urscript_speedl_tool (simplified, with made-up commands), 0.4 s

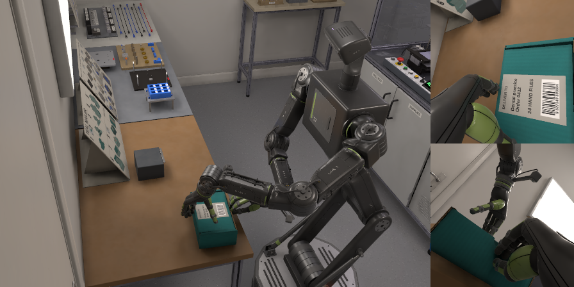R 119 1226 1226, -86 48 -17, -47 -87 -12, 5, tips 15 37 124, 21 56 125, 4 56 125, -13 58 122, -28 60 110. L 3 1189 1156, 22 96 -20, 73 -29 -61, 96, tips 15 12 123, 18 -107 124, 4 -106 125, -12 -107 122, -28 -104 102. Base. Camera 1278, 2 60 80, 100 -4 0

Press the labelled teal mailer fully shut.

right: speedl(in_tool([0.000, 0.000, 0.000, 0.00, 0.00, 0.00]), a=5)
right: rq_move(237)
right: set_thumb([0.000, 0.000, 0.000])
right: set_index([0.003, 0.002, 0.000])
right: set_middle([0.000, 0.000, 0.000])
right: set_ring([0.000, 0.000, 0.000])
right: set_little([0.000, 0.000, 0.000])
left: speedl(in_tool([0.001, 0.001, 0.000, 0.00, 0.00, 0.00]), a=5)
left: rq_move(1)
left: set_thumb([0.000, 0.000, 0.000])
left: set_index([0.008, 0.005, 0.002])
left: set_middle([0.000, 0.000, 0.000])
left: set_ring([0.000, 0.000, 0.000])
left: set_little([0.000, 0.000, 0.000])
set_base([0.000, 0.000, 0.000])
